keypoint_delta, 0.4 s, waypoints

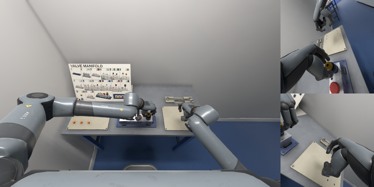R 270 605 307, 0 100 -1, -1 1 100, 16, tips 17 24 107, 26 69 109, 6 44 75, -13 40 66. L 55 626 321, -1 100 -1, -93 -1 -38, 35, tips 16 -21 124, 26 -72 124, 6 -72 125, -13 -40 67. Base. Head 0 52. Camera 752, 0 78 62, 100 0 0

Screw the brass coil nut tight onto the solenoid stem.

R500500500500500495500500504t500500500i500500500m500500499r500500500 L502499499534500477468499529t500500500i500500500m500500500r500500500 B500500500 E500500
